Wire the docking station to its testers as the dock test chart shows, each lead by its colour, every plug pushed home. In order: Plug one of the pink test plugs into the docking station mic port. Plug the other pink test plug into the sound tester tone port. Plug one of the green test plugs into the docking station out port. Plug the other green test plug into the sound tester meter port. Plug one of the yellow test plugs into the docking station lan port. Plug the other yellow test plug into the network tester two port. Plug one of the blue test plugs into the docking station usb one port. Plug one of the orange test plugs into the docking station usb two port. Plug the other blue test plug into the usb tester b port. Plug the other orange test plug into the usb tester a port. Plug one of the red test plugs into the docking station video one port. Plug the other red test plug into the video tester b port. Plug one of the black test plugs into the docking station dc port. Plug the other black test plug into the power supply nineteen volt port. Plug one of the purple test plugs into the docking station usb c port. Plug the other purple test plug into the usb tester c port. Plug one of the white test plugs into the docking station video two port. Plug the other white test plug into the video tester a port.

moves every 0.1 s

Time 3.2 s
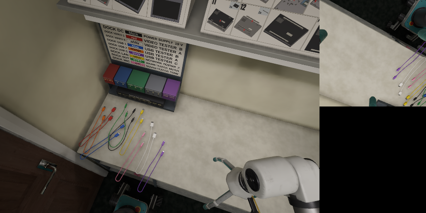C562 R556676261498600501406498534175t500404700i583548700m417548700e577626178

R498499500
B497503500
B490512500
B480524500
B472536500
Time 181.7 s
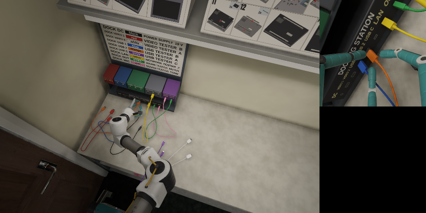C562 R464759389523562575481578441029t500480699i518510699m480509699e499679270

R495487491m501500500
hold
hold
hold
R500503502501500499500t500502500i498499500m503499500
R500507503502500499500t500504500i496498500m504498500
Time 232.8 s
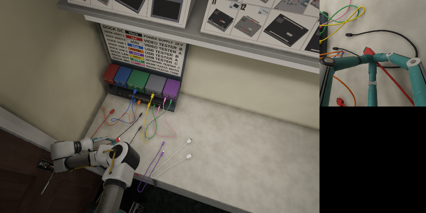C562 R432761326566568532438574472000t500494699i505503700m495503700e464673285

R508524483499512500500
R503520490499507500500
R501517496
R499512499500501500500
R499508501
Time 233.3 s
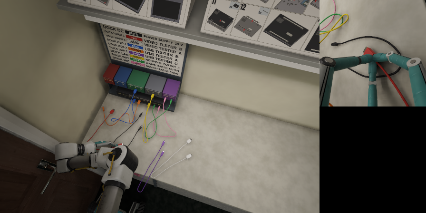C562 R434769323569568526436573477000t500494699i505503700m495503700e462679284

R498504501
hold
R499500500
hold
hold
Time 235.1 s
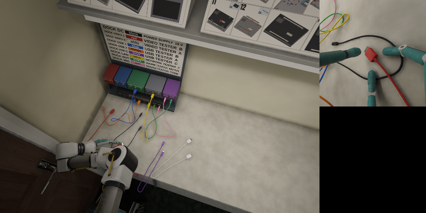C562 R435769324569568526436574477046t500469699i526512698m474512698e462679284

R498492493i510513503m490512503
R496484492i509513503e502483505
R493478493499498500500m495509502e499473508
R487476500499491501500i503504500m500502500e497469509
R483477506498485501500i495494499m506494499e500472507
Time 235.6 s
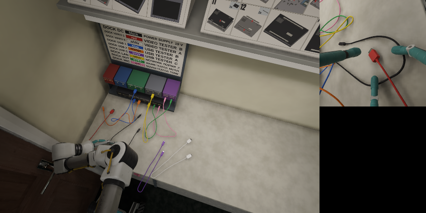C562 R433763322568568528437573474066t500469699i536526701m465525701e462672286

R483480511498481502500i492491499m507492499
R484482514498479502500i493492499m506494499
R484482516498479502500m503497499
R483482517498479501500
R482483517497479501500m500499500e511483500
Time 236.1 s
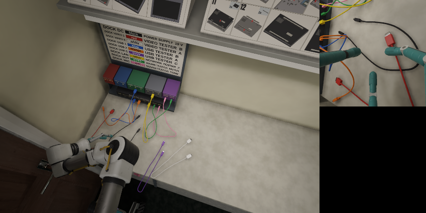C562 R425755330554571545446570454050t500469699i528516700m473516699e465662287

R481484517497479502500e513485499
R481484517498478502500
R482484517498478502500
R482484517498478502500
R482484517498479502500
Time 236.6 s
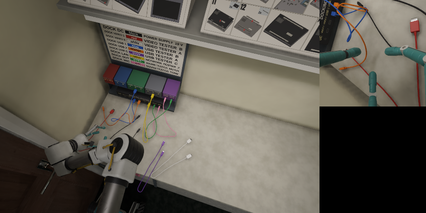C562 R416749338536574556462567436050t500469699i528516699m473516700e470654287

R483484518498479502500
R483484518498479502500
R483485519498479502500
R484486518498480502500
R488490512499486501500
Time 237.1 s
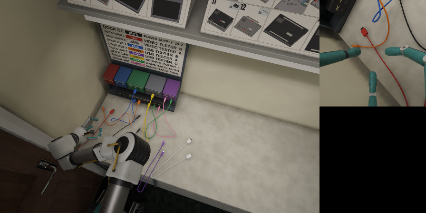C562 R408743347515577562483564425050t500469699i528516699m473516700e476646285

hold
hold
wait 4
R499500499
hold
hold
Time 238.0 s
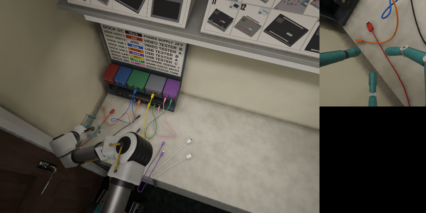C562 R406742349511577563487563424050t500469699i528516699m473516700e477645285

R498500500
hold
hold
R499499499
R498501506498497502500t500505500i496497500m504498500
R497504519496492505500
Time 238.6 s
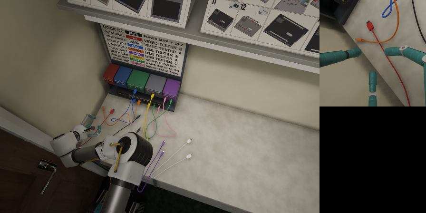C562 R406742350509578562488562423045t500472699i525514699m475515700e477645285

R496508531494488508500t500501500i499499500m501499500
R496511536493485510500t500507498i491495497m510494497
R495512538492484511500t500501500i499500500m501499500
R495511540492483512500t500505499i494497499m506497499
R495512542492484511500t500497501i503502501m496502501
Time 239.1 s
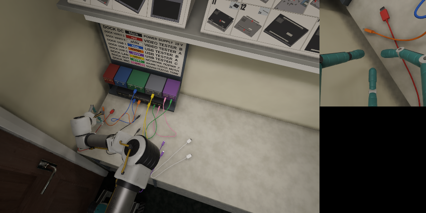C562 R403748366484584551497552414032t500477698i519511698m481511698e483647283

R497515543494485510500i502501501m497502501
R500519544496489508500e483516506
R506524543e480525506
R508525538
R508523532
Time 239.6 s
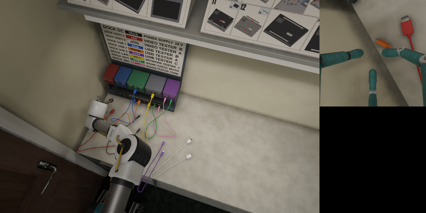C562 R404758384470585544503547412039t500474699i522513700m477513700e476653285

R504521523
R502519514
R501516507
R499513502
R497509499
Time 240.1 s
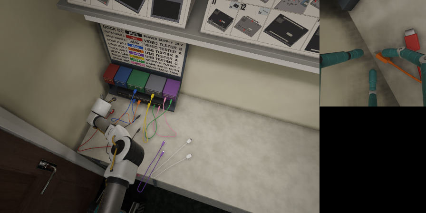C562 R405765389470585544504547412039t500474699i522513700m477513700e469661286

R496504498
R494500498
R493499497
R492499497
R492499497
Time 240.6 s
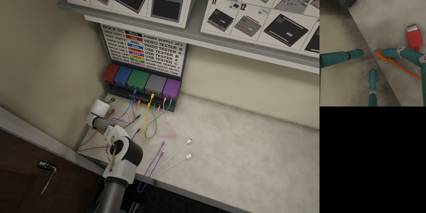C562 R403767389471585544504547412039t500474699i522513700m477513700e468662287

R492499497
R493499497
R494499497
Ri500501500
Ri501502500
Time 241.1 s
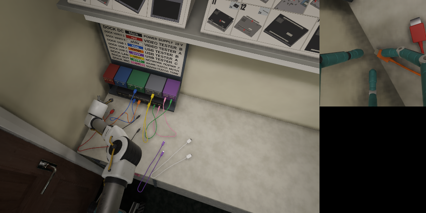C562 R401767388471585544504547412039t500474699i522512699m477513700e467662287

hold
hold
Ri502502501
hold
hold
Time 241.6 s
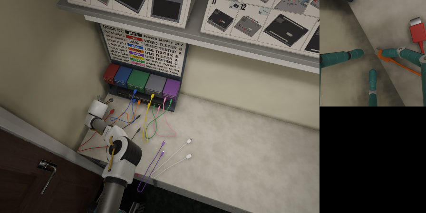C562 R401767388471585544503547412039t500474699i522513699m477513700e467662287

R500499499i502502501
hold
hold
Ri503503501
hold
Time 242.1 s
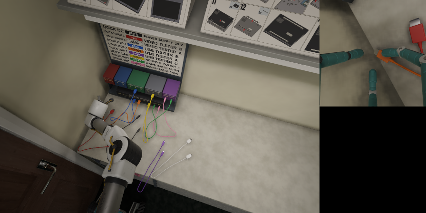C562 R401766388471585545503547412039t500474699i522513699m477513700e467662287

hold
hold
hold
hold
hold
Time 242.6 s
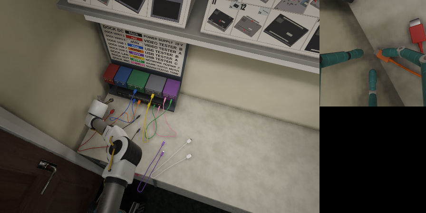C562 R401766388471585545504547412040t500474699i523513700m477513700e467662287

R500500496503497495500t500501500i500502500m501499500
R501500493507495489500t500504500i496499500m505497500e505503498
R502501490510494485500t500504500i495498500e507507498
R501502491510494485500t500504500m505497500
R500505493508495489500t500501500m502499500
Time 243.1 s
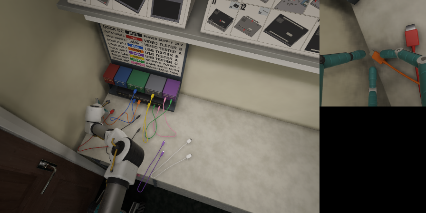C562 R403767386482584552518554418029t500479699i518511700m483510700e469663286

R499507497505497493500t500508498i490494497m511494497e499515498
R499508499503498496500t500502500i498499500m501500500e498517498
R499507501t500505499i493496498m506496498e499517497
R499504501t500498501i504502501m495503501
Ri504502501m496502501
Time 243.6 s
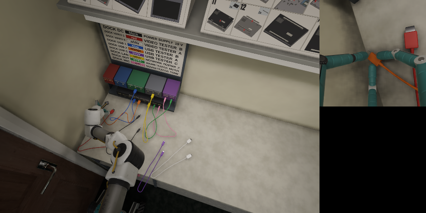C562 R403770386484583554523556421020t500483699i515508698m486507698e469669285

Ri504504502m495504502
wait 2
Ri503502501
Rt500502501i499500501m501500501
R499501500500499500500t500504500i497498500m504498500
R499501500500498500500t500505500i496498500
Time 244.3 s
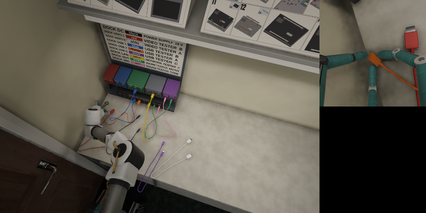C562 R403770386484583554523556421020t500484700i515508700m486508700e469669285

Rt500505500i495498500m505498500
Rt500502499i497499499m503499499
Rt500503498i493498497m507497497
Ri493498497
hold
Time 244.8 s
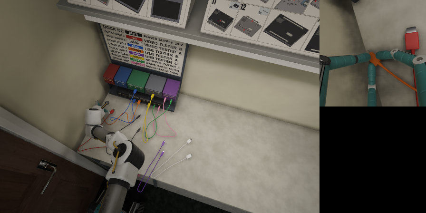C562 R403770386483583554524556421013t500489698i513506699m488505699e469669285

R499499499t500501500
hold
hold
R499496499
R499494499
R499490499
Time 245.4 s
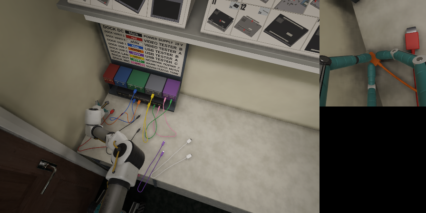C562 R403770386483583554524556421011t500490698i513505699m488504699e469669285

R499489499
R498486499
R498486500
R498489500
hold
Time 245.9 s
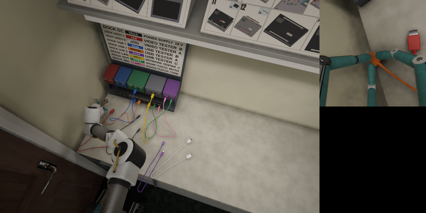C562 R403765387483583554524556421011t500490698i513505699m488504699e470665286

hold
hold
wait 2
R506495497499507500500
R514492495499514500500
R520491494499519500500
